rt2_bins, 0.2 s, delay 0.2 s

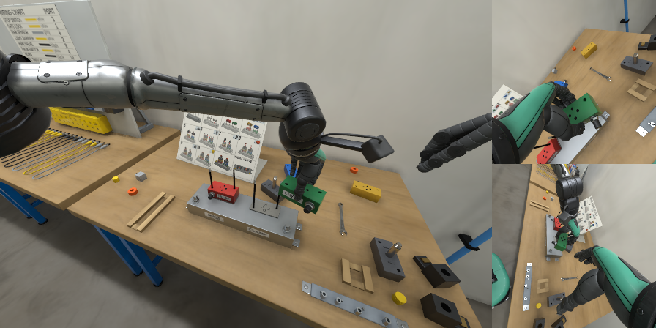R 271 -327 360, -1 0 -100, 86 50 -1, 96, tips 15 -12 123, 21 106 124, 4 106 125, -13 107 122, -28 104 102. L 426 -183 217, -6 7 -100, -71 70 9, 41, tips 15 -19 124, 21 -74 126, 4 -75 125, -13 -75 121, -28 -72 109. Base. Camera 151 -12 502, 80 -10 -59, -11 -99 1

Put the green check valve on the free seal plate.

0 128 128 128 128 128 128 0 128 128 128 128 128 128 128 128 128 128 128 128 128 128 128 128 128 128 128 128 128 187 128 128 128 128 128 128 128 128 128 128 128 128 128 128 128 131 110 141
